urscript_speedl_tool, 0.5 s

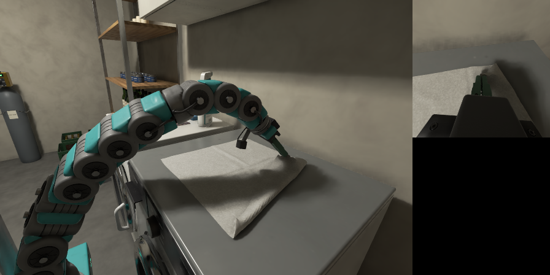R 260 269 563, 67 71 22, 31 0 -95, 1. Camera 1155, 1 37 93, 100 -2 0

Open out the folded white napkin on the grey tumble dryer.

speedl(in_tool([0.083, 0.117, 0.001, -0.07, 0.29, 0.06]), a=5)
rq_move(253)
